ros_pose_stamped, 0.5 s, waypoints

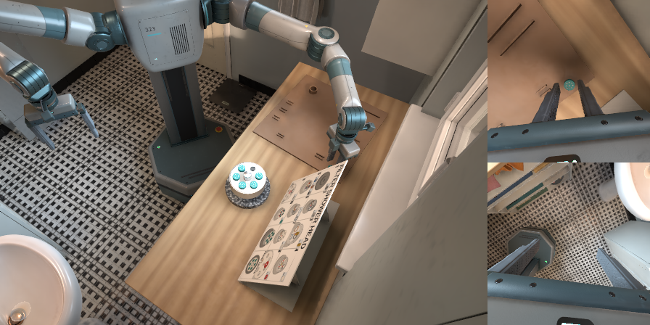R 447 -404 251, 0 0 -100, 0 -100 0, 128. L 732 448 51, 0 0 -100, 100 3 0, 39. Base. Camera 1245 -96 1088, -52 18 -84, 35 94 -1
right_pose: {position: {x: 0.4465, y: -0.4036, z: 0.2507}, orientation: {x: -1.000, y: 0.000, z: 0.001, w: 0.001}}
right_gripper: {position: 0.1280}
left_pose: {position: {x: 0.7317, y: 0.4476, z: 0.0511}, orientation: {x: -0.697, y: -0.717, z: 0.001, w: 0.002}}
left_gripper: {position: 0.0395}
base: {forward: 0.0000, left: 0.0000, turn_left: 0.000}

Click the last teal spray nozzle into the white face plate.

right_pose: {position: {x: 0.4466, y: -0.4034, z: 0.2508}, orientation: {x: -1.000, y: 0.000, z: 0.001, w: 0.001}}
left_pose: {position: {x: 0.7323, y: 0.4485, z: 0.0368}, orientation: {x: -0.700, y: -0.714, z: 0.003, w: -0.001}}
